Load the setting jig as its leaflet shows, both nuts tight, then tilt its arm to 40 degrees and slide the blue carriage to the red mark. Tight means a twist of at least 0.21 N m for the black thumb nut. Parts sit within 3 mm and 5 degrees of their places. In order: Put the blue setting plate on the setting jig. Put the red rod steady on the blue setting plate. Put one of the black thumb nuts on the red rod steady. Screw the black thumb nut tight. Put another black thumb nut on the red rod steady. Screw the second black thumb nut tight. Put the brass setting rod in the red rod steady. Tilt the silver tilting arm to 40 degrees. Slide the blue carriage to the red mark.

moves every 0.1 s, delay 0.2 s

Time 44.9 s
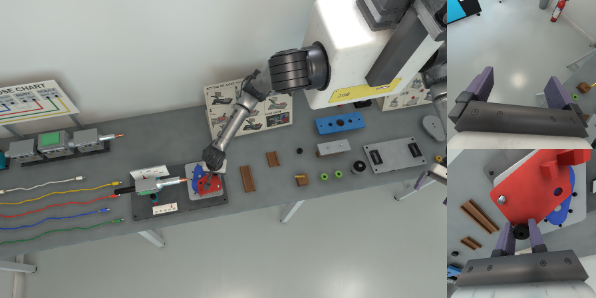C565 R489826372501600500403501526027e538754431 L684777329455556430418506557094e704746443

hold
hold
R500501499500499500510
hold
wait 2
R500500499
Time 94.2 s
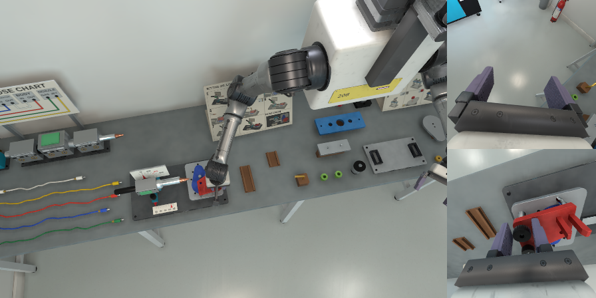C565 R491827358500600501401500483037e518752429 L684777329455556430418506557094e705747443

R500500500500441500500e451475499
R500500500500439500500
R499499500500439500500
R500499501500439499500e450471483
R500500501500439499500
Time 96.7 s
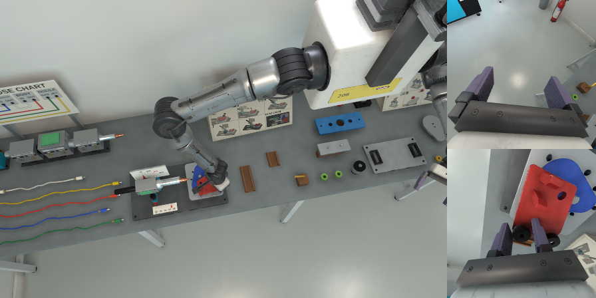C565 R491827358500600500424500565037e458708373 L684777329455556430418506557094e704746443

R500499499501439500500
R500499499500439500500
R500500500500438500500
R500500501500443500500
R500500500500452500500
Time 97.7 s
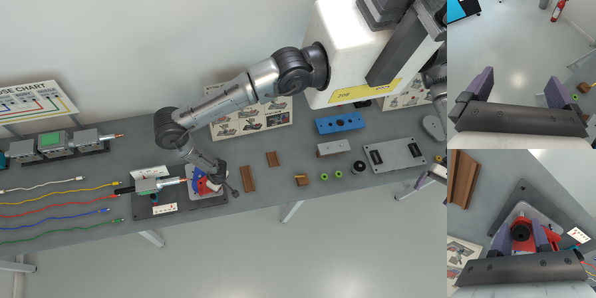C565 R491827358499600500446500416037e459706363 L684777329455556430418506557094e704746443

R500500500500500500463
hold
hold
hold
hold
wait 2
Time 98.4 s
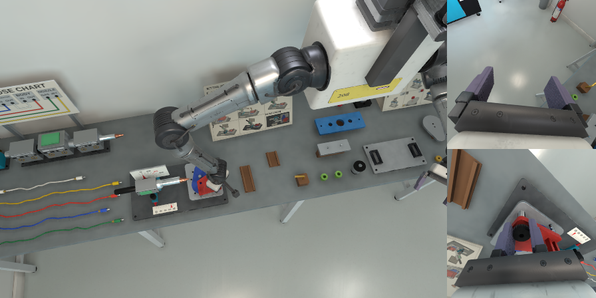C565 R491827358500600500446500416028e459706363 L684777329455556430418506557094e705746443

hold
R500500499500509500500
R500500499500523500500
R500500499500539500500
R499500499500552500500
R499500499500559500500
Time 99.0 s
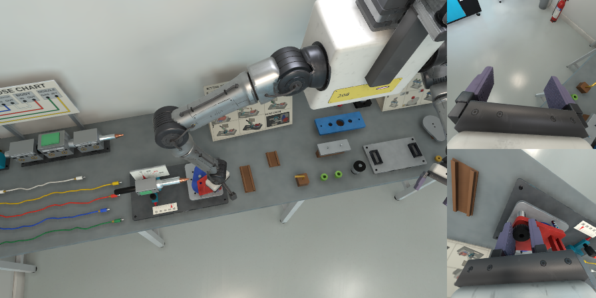C565 R491827358500600500423500436027e459706364 L684777329455556430418506557094e705746443

R499500500500561500500
R499500500500562500500
R499500500500561500500
R500500500500561500500e499504516
R500500500500561500500
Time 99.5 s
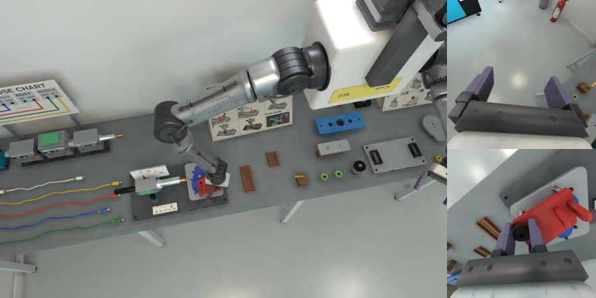C565 R491827358500600501407500538027e458707369 L684777329455556430418506557094e705746443

R500500500500562500500
R500500500500562500500
R500500500500561500500
R500500500500561500500
R500500500500562500500
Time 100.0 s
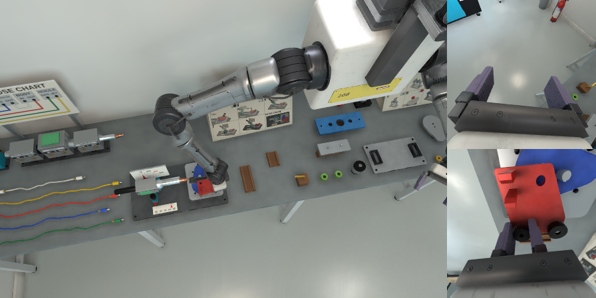C565 R491827358500600500482500598027e458709376 L684777329455556430418506557094e704746443

R500500500500562500500
R501500500500562500500
R501500500500561500500
R501500500500561500500
R501501499500561500500e510515535
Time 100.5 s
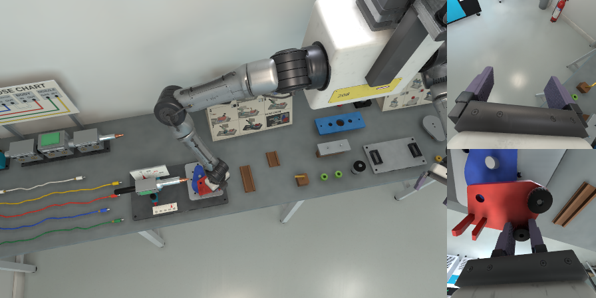C565 R491827358500600500580500560027e458712386 L684777329455556430418506557094e704746443

R501501499500561500500
R501501499500561500500
R501501499499561500500
R501501499499561500500
R500501499500561500500
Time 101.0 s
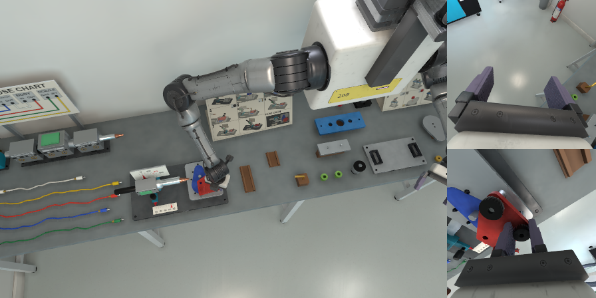C565 R491827358500600500590500456027e464719404 L684777329455556430418506557094e705747443

R500501499500562500500
R500501499500561500500e541528529
R500501499500561500500
R500501499499561500500
R500501499499562500500e549528515
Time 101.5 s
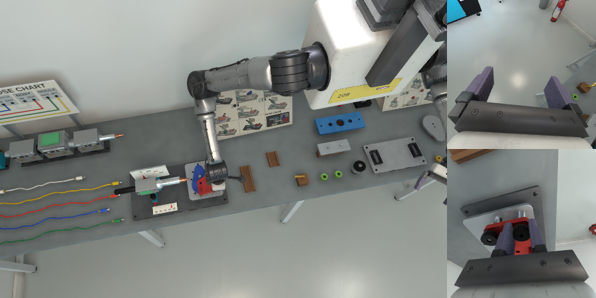C565 R491827358500600500501500400027e481732423 L684777329455556430418506557094e705746443

R500501499500562500500
R499501499500561500500
R499501499500556500500e548523500
R499501499500547501500
R500501499500532501500e534515494
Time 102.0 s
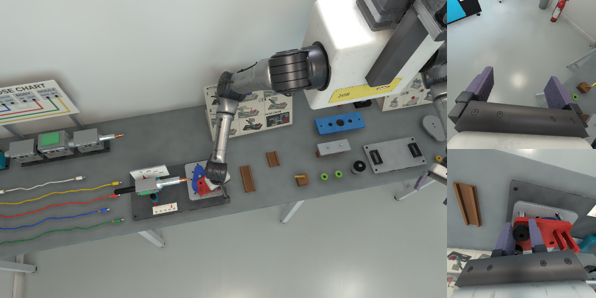C565 R491827358500600501407500463027e512749430 L684777329455556430418506557094e704746443

R500501500500516500500
hold
hold
R500501500500499501510
hold
R500501500500499500500
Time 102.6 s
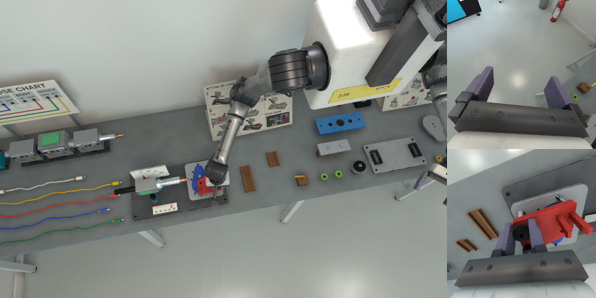C565 R491827358500600501400500492027e521753428 L684777329455556430418506557094e704746443

hold
hold
hold
R500499498500497500500
R500499499500484500500
R500500499499469500500
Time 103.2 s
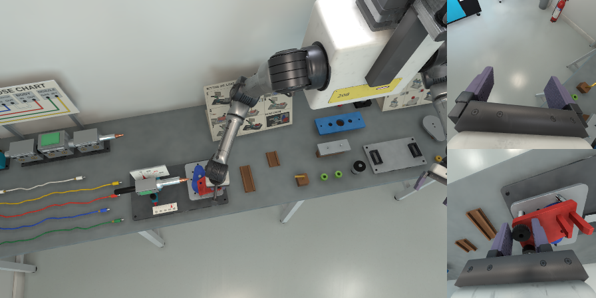C565 R491828358500600501400500492037e521753428 L684777329455556430418506557094e704746443

R500500500499454500500
R500500500500444500500e451477502
R500499500500439500500
R500499500500439500500
R501500500500439500500e449472487
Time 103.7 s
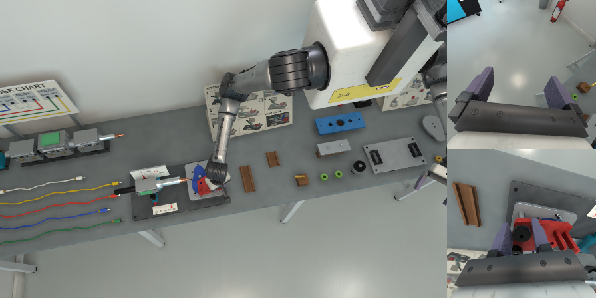C565 R492828357499600500423499436037e506746430 L684777329455556430418506557094e705746443

R500500500500439500500
R499500500500438500500
R500500501501439499500
R501500500501439499500
R500499500500439500500e464473463
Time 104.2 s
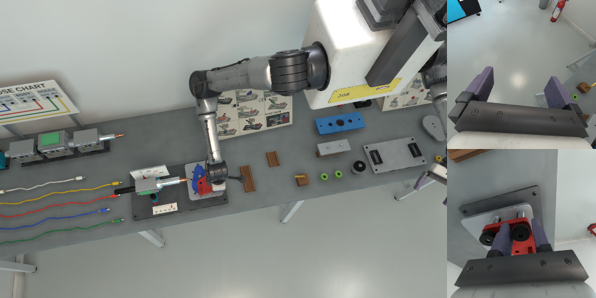C565 R491828358499600499523500403037e481732422 L684777329455556430418505557094e704746443

R500499500500439500500
R499500500500439500500
R500500500500439500500
R500500500501439500500
R500499500501439500500
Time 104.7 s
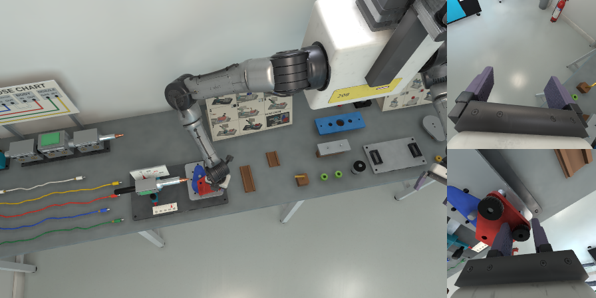C565 R492828358500600499599500489037e462717400 L684777329455556430418506557094e705746443

R499499499500439500500
R499500501500439500500
R500500500501439500500
R500500500501439500500
R500500499500439500500
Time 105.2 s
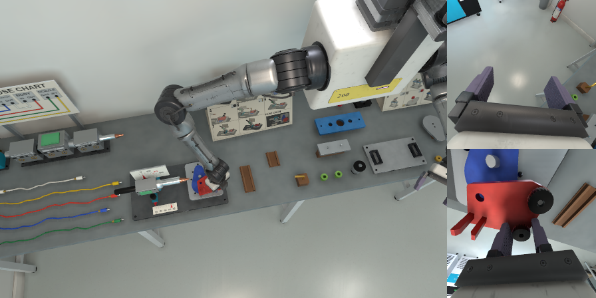C565 R491828358500600499555501584037e458711383 L684777329455556430418506557094e704746443

R500500500500439500500
R500500500501439500500
R500500499501438500500
R500500499500438500500
R500500500500439500500
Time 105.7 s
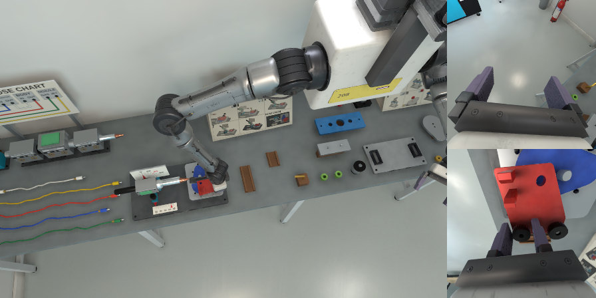C565 R491828358500600500460500592037e458709375 L684777329455556430418506557094e704746443

R500500500500439500500
R500500500500439500500
R501500500500438500500
R501500500501438500500
R500500499501440500500
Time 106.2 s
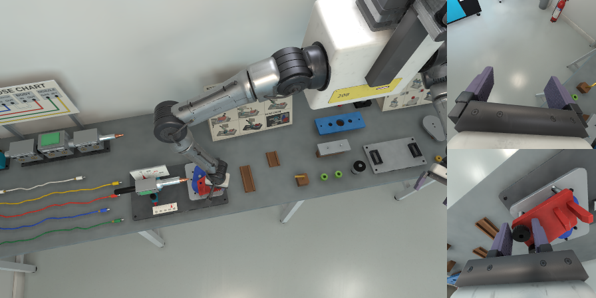C565 R491828358499600500400499494037e458707367 L684777329455556430418506557094e704746443

R500500499500448500500
R500500500500459500500
R500500501500476500500
hold
hold
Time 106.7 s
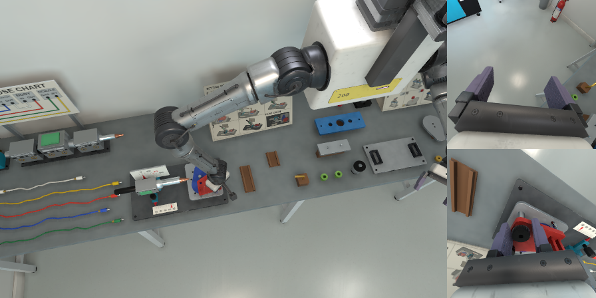C565 R491828358499600500444500417037e459707363 L684777329455556430418506557094e705746443

hold
R500500499500500500463
hold
hold
hold
hold
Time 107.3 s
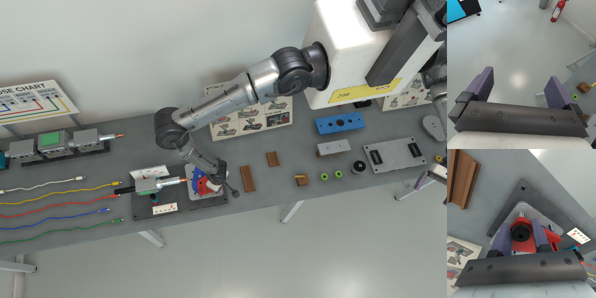C565 R491828357499600500446500416037e459707363 L684777329455556430418506557094e705746443

hold
R500500499500503500500
R500500499500515500500
R500500499500530500500
R500500499500545500500
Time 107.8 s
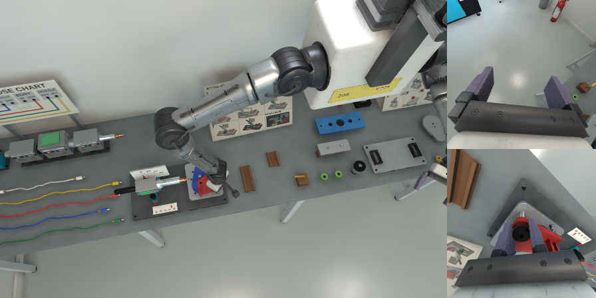C565 R492828358499600500443500418028e459707363 L684777329455556430418506557094e705746443

R500500499500554500500
R500500499500559500500
R500500500500560500500
R500500500500560500500
R500500500500560500500e498502515
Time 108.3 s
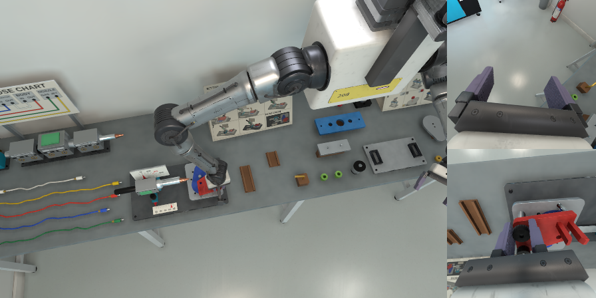C565 R491828358500600501400500492028e458707368 L684777329455556430418506557094e705746443

R500500500500560500500
R500500500500560500500
R500500500500560500500
R500500500500560500500
R500500500500560500500
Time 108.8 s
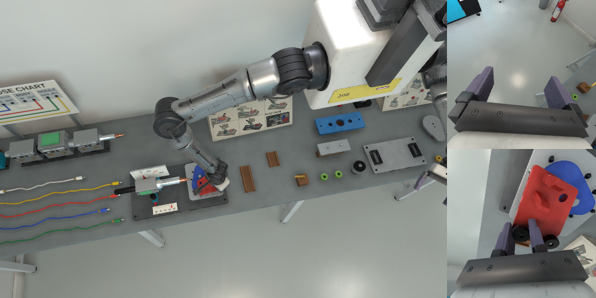C565 R491828358500600501446500584028e458709375 L684777329455556430418506557094e705746443

R500500500500560500500
R501500500500560500500
R501500500500560500500
R501500499500560500500e504509527
R501500499500560500500
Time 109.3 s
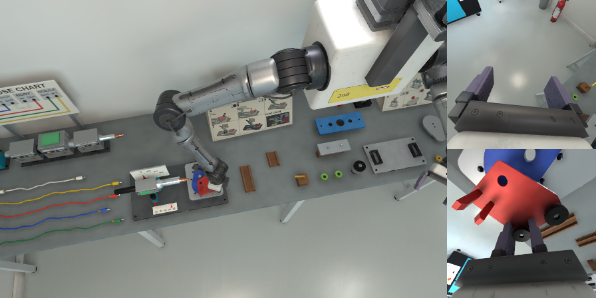C565 R491828358501600500539500592028e458711382 L684777329455556430418506557094e705746443

R501500499500560500500
R501500499500560500500
R501500499500560500500
R501500499500560500500
R501500499499560500500
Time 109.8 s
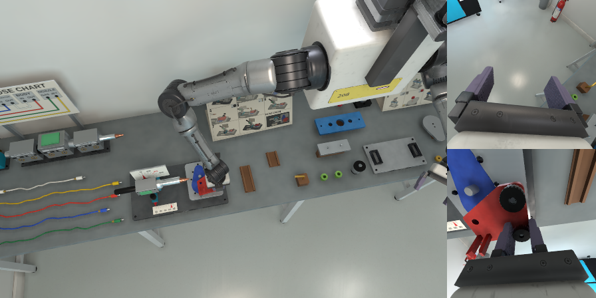C565 R491828358500600500600500509028e461716397 L684777329455556430418506557094e705746443

R500500499499559500500
R500500499500560500500
R500500498500560500500
R500500498499559500500
R500500499499560500500e543527524
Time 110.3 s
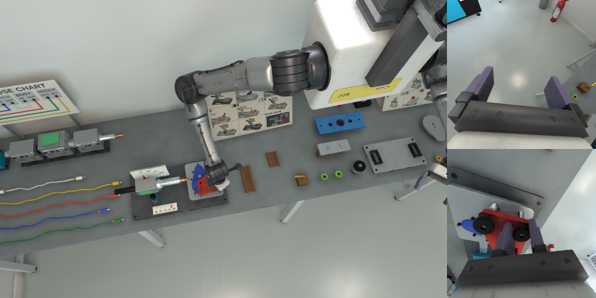C565 R491828358500600500554500416028e474727417 L684777329455556430418506557094e705746443

R500500499499558500500
R500500499500554500500
R500500499500545500500
R500500499500536500500e528515504
R500500499500530500500
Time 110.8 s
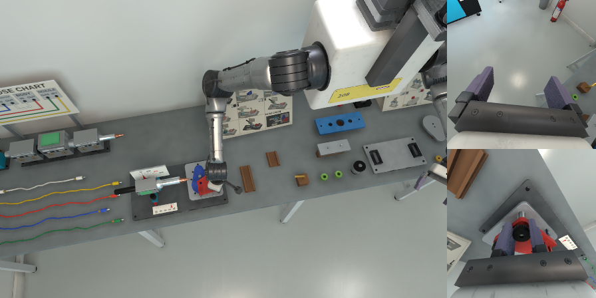C565 R491828358500600500455500411028e496741428 L684777329455556430418506557094e704746443

R500500499500527500500
R500500499499522500500
R500500499500516501500
R500500500500510500500
R500500500500506500500
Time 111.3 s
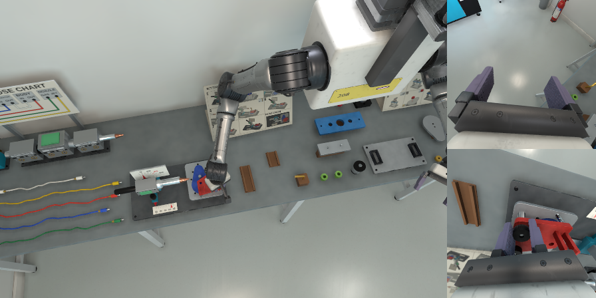C565 R491828358500600500415500448028e510748430 L684777329455556430418506557094e704746443

hold
hold
R500500500500508500500
R500500500500515500500
R500500500500521500500
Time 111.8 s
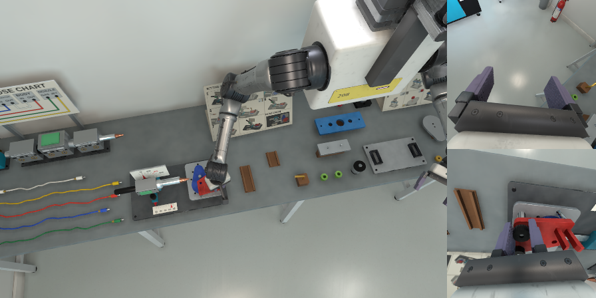C565 R491828358500600500412500453027e511749430 L684777329455556430418506557094e704746443

R500500500500524500500e518508497
R500500500500521500500
R500500500500515500500e519508495
R500500499500509500500e520508495
R500500499500505500500
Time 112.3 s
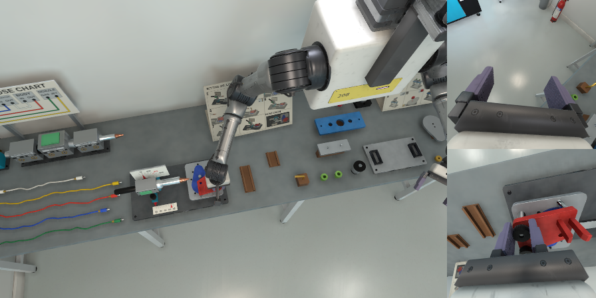C565 R491828358500600500402500483028e518752429 L684777329455556430418506557094e705746443

Re508503497
hold
hold
hold
R500500500500507500500
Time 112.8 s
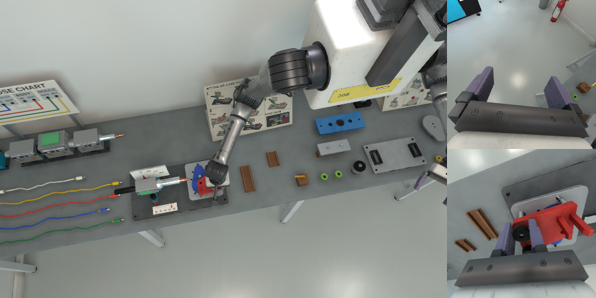C565 R491828358500600500400500491028e524754427 L684777329455556430418506557094e704746443

R500500499500514500500e519508493
R500500499500520500500e534513485
R500500499500522500500e541514478
R500500500500520500500e538511477
R500500501500516500500e530508480
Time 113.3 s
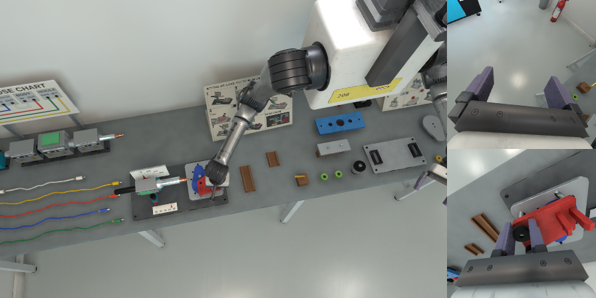C565 R491828357500600500401500511028e536758422 L684777329455556430418506557094e705746443

R500500501500510500500
R500501500501506500500
hold
hold
R501500500500508500500
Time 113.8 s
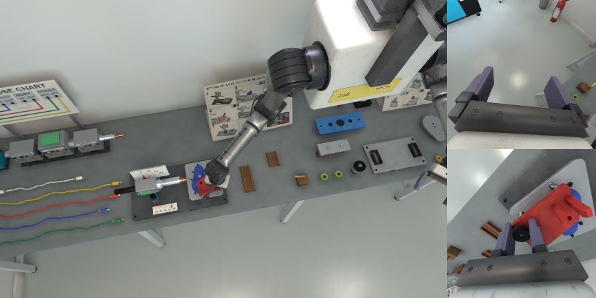C565 R491828357500600501404500529028e543761416 L684777329455556430418506557094e704746443

R500500500500515500500
R500500500499520500500e517504486
R500500500500523500500e524505477
R501500500500520500500
R500500499500514500500
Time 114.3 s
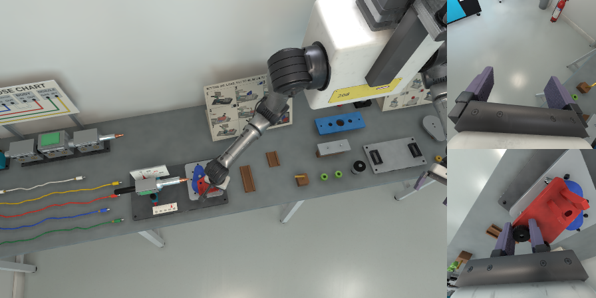C565 R491828358500600500411500545028e547762413 L684777329455556430418506557094e704746443

R500500500500509500500
hold
R501500500500503500500
hold
hold
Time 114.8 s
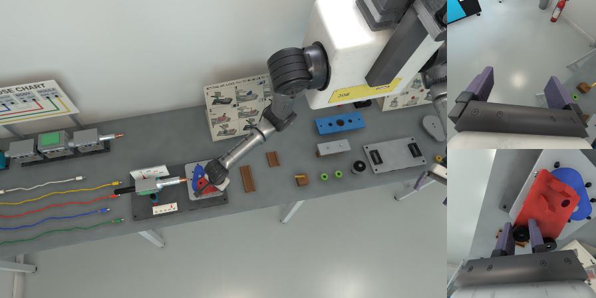C565 R491828358500600500422500563027e553763407 L684777329455556430418506557094e704746443

R501500500500502500515
hold
hold
hold
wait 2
R500500500500497500500
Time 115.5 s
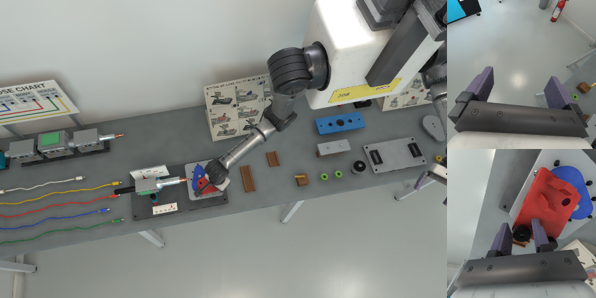C565 R491828358500600500423500564042e553763407 L684777329455556430418506557094e704746443

R500498500500490500500
R500496500500480500500
R499493501500469500500
R500490501500465500500
R502485501500468500500
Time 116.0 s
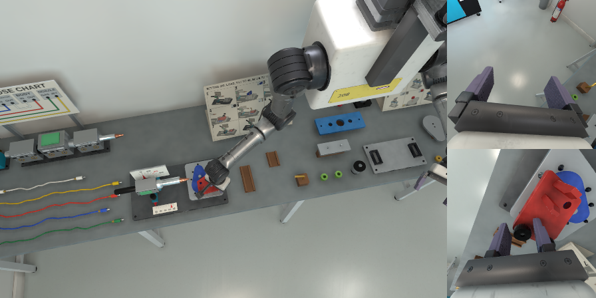C565 R491827357500600500415500552042e552762409 L684777329455556430418506557094e704746443

R511481501501470500500e488492525
R523479503502466500500e491490529
R531482505503461500500e493488531
R533486506503459500500e490487529
R531491505503458501500e486486527
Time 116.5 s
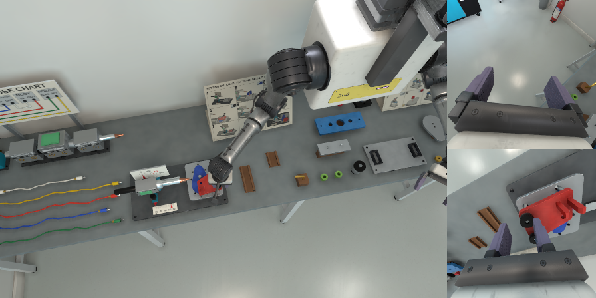C565 R498818359499600502401499487042e544757425 L684777329455556430418505557094e705747443

R529494505503457501500e482486524
R527496504503458502500e479487520
R525496503503458502500e476487517
R525497503502458503500e474488515
R525498503501458503500e472488512
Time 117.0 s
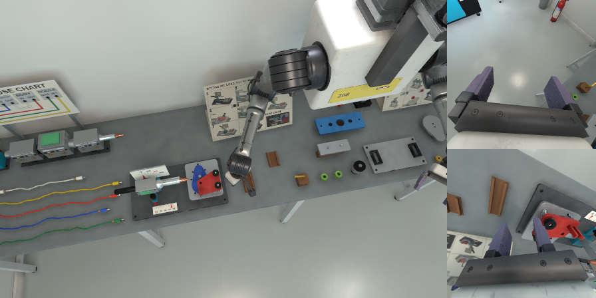C565 R513814361492600505437499422042e534750437 L684777329455556430418506557094e705746443

R524499503501458503500e471488509
R523498502501458503500e469488505
R522499502500458503500e468489502
R522500502499459503500e468491499
R523500502499459503500e468491495
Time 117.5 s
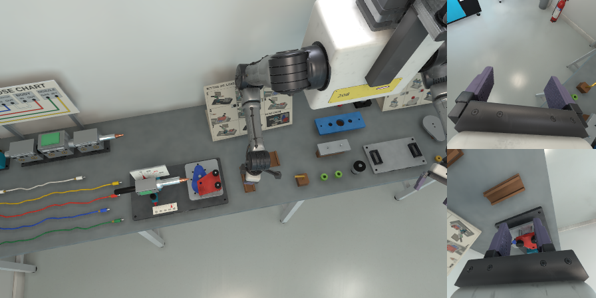C565 R526813362484599499509500400042e519744441 L684777329455556430418506557094e704746443

R523500501498459503500e468492491
R523500501498458502500
R523501502498458502500
R524501501497459502500
R524501501497459501500
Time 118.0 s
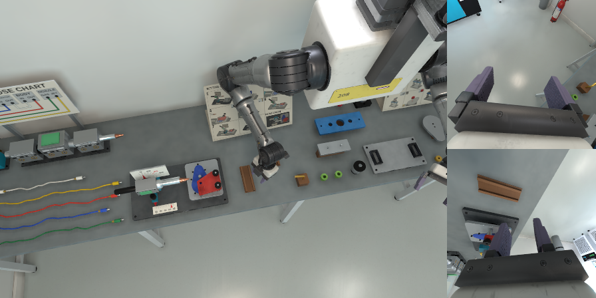C565 R537813363485598485570500429042e506741438 L684777329455556430418506557094e704746443

R524501502497458500500e470497473
R524502502497459500500e472498470
R525502502497459500500e476500468
R527502502497459499500e480501467
R526503503497459499500e482502464
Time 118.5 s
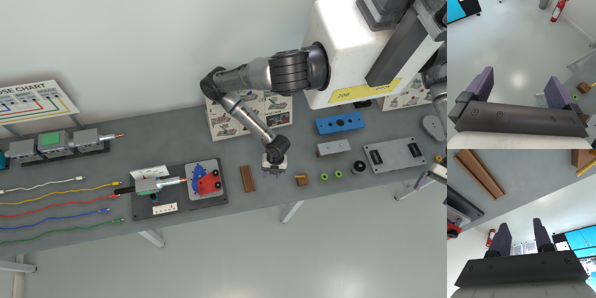C565 R550813365500596472600500503042e489739423 L684777329455556430418506557094e704746443

R526503504497459498500
R527504504497459498500
R528505504498459497500
R529505505499460497500
R529506505499460497500
